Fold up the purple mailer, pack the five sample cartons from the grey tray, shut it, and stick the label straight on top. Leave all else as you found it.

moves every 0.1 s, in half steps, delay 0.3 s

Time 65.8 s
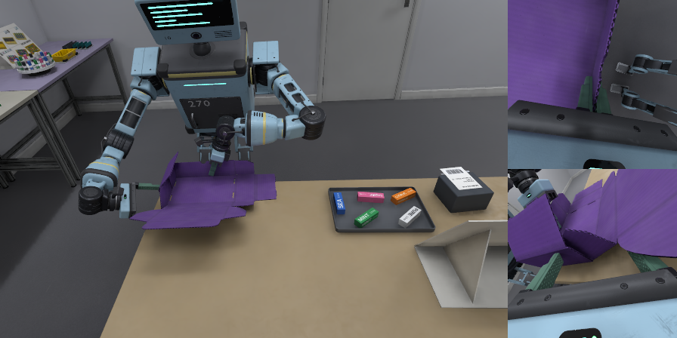C537 R410686460586536535525529408106e358661517 L448694504462593499500501600003e544645510

R504488551480498492490
R505492532491498495491
R506494511501498499472
R506496494507498501500
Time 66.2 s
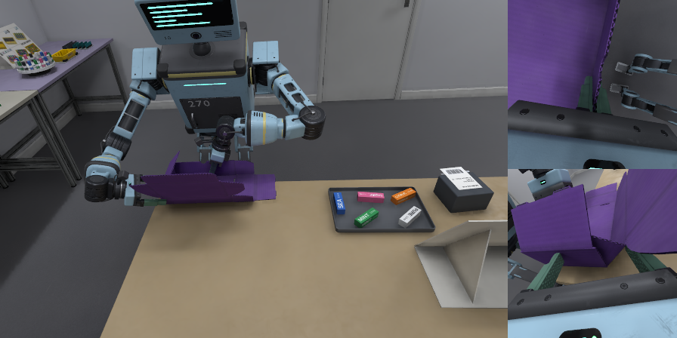C537 R411683471587537532530510405103e350670527 L448694505463593500500500600003e545645510

R504496487510496504500
R504498490
R501498496503500500500
hold
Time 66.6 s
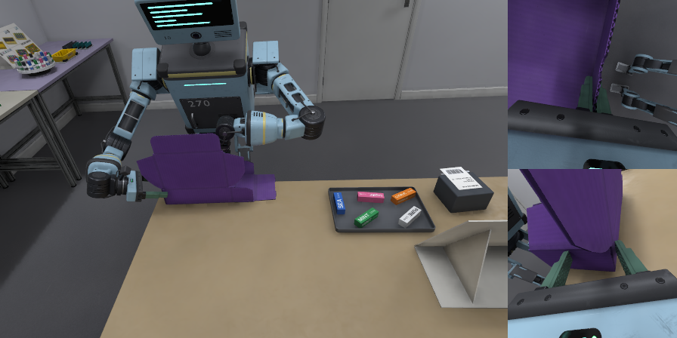C537 R412682472587536533531511406073e348672530 L447694504463593499500501600003e544645510

hold
R501496496516498507503
R503490494530498512495
R504488496531504513500
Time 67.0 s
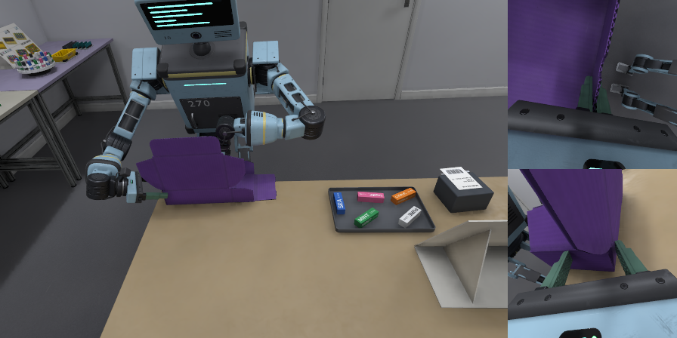C537 R412682472587536535532513406073e350671528 L448694504463593499500501600003e544645510

R506490497530512515495
R507492498526522511500
R508496500520530508497
R510500501514534508500
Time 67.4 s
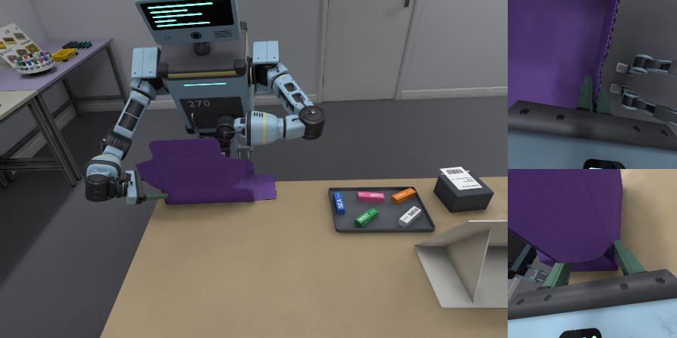C537 R413680470584536540528534410068e352667524 L448694504462593499500501600003e544645510

R511500500509536508500
R516500501502538507500
R513504501497538509500
R511508500495536511497e466514545
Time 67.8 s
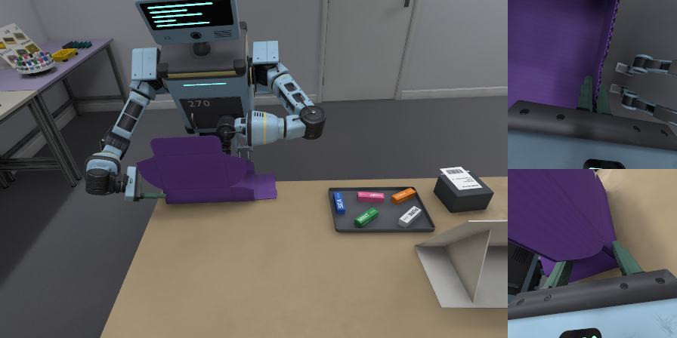C537 R414679470590537524505547412065e348671529 L448694504462593499499501600003e545645511

R508510500493534516500
R508512500489530520500
R508512500485526524500
R504512498485524527500
